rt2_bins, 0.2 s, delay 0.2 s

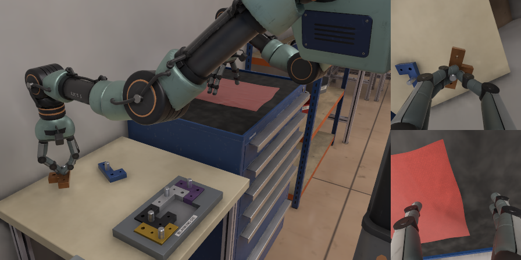R 545 -237 1033, 0 0 -100, 0 100 0, 126, tips 0 -75 146, 12 74 147, -12 74 147. L 591 387 943, 0 1 -100, 39 92 1, 0, tips 0 8 144, 12 -3 145, -12 -11 147. Base. Camera -161 718 1416, 60 -68 -43, -74 -67 2

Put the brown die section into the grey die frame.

0 128 128 128 128 128 128 0 128 128 128 128 128 128 128 128 128 123 125 133 128 128 140 255 128 128 128 128 128 128 128 128 128 128 128 128
